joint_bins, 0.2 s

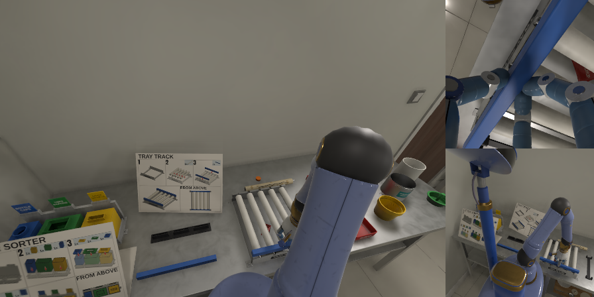R joints 41 24 1 136 -1 20 -37, 303 -199 99, 0 0 -100, 100 -1 0, 10, tips 0 -20 145, 6 8 141, -6 8 141. Torso joints 590. Base. Camera 24 131 828, 77 -18 -61, -23 -97 0

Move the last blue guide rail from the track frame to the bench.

115 118 128 129 129 136 140 0 128 128 128 128 128 128 128 128 128 128 128 128 128
